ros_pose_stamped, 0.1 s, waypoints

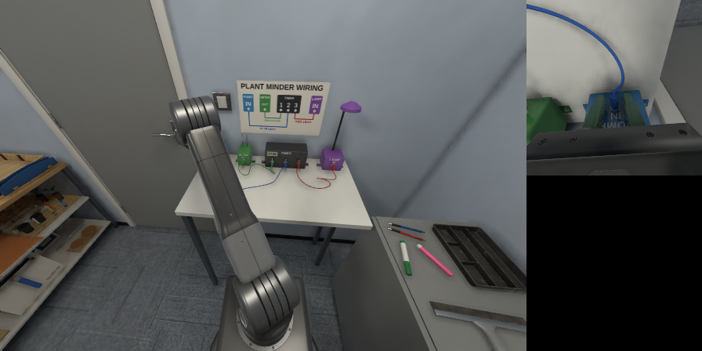R 716 285 928, 35 -2 -94, 6 100 0, 30. Base. Head 1 41. Camera -83 3 1506, 76 1 -65, 2 -100 0
pose: {position: {x: 0.7164, y: 0.2853, z: 0.9282}, orientation: {x: 0.031, y: 0.984, z: -0.004, w: 0.177}}
gripper: {position: 0.0295}
base: {forward: 0.0000, left: 0.0000, turn_left: 0.000}
head: {pan: 0.020, tilt: 0.707}

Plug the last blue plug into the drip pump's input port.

pose: {position: {x: 0.6917, y: 0.2799, z: 0.9533}, orientation: {x: 0.033, y: 0.984, z: -0.006, w: 0.178}}
base: {forward: 0.0000, left: -0.0005, turn_left: 0.000}
head: {pan: 0.017, tilt: 0.707}
